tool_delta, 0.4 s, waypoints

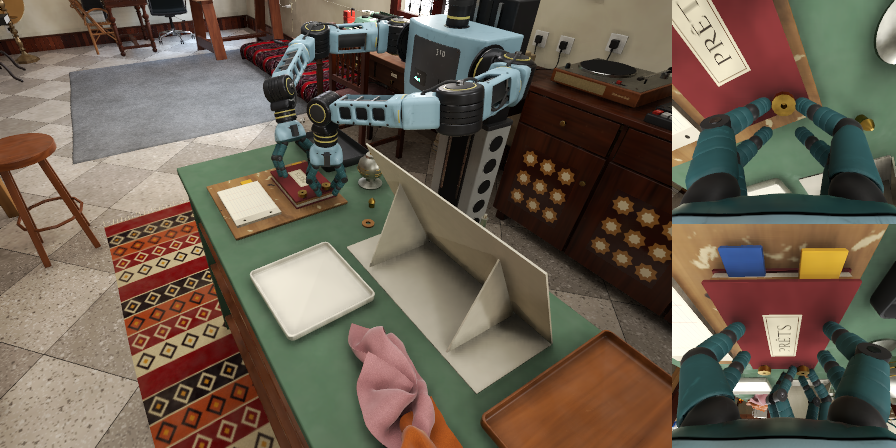R -110 565 971, 20 92 -35, 87 0 50, 80, tips 19 -48 131, 19 48 131, -19 48 131, -19 -48 131. L -26 569 877, 0 100 0, 100 0 8, 24, tips 19 19 131, 19 -21 131, -19 -21 131, -19 21 131. Base. Camera 621, 0 62 78, 100 0 0

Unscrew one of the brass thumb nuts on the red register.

R503500506500499500502t500500501i500502501m500500500r500500500 L501491501501500544484t500498500i500504500m500506499r500494499 B500500500
